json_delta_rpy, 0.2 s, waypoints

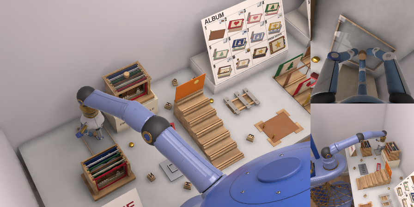R 701 100 31, 0 0 -100, 99 -10 0, 24, tips 0 -20 146, 17 10 147, -18 10 146. Base. Camera -142 461 1424, 47 -37 -80, -63 -78 0

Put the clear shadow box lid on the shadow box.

{"arm": {"position": {"x": 0.1, "y": -0.2, "z": -0.3}, "grip": 0.03, "thumb": {"thumb_x": 0.0, "thumb_y": 5.7, "thumb_z": 0.1}, "index": {"index_x": -5.5, "index_y": -2.4, "index_z": 0.1}, "middle": {"middle_x": 4.5, "middle_y": -2.3, "middle_z": 0.1}}}
